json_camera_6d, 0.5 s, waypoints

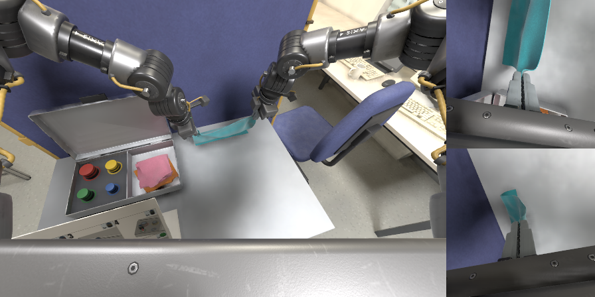R 128 -129 670, -15 33 93, 28 92 -29, 2. L -108 -67 630, 16 25 96, 28 92 -28, 2. Base. Head 0 56. Camera 672, 0 -56 -83
{"right": {"position": [0.128, -0.129, 0.670], "rotation": [0.949, -0.218, 0.227, 0.278, 0.917, -0.285], "gripper": 0.002}, "left": {"position": [-0.108, -0.067, 0.630], "rotation": [0.948, -0.308, -0.076, 0.276, 0.919, -0.281], "gripper": 0.002}, "base": [0.000, 0.000, 0.000], "head": [-0.002, 0.981]}

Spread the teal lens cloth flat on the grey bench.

{"right": {"position": [0.142, -0.060, 0.681], "rotation": [0.949, -0.218, 0.228, 0.280, 0.917, -0.286], "gripper": 0.001}, "left": {"position": [-0.095, 0.001, 0.641], "rotation": [0.952, -0.302, -0.051, 0.277, 0.920, -0.278], "gripper": 0.000}, "base": [0.000, 0.000, 0.000], "head": [-0.002, 0.981]}
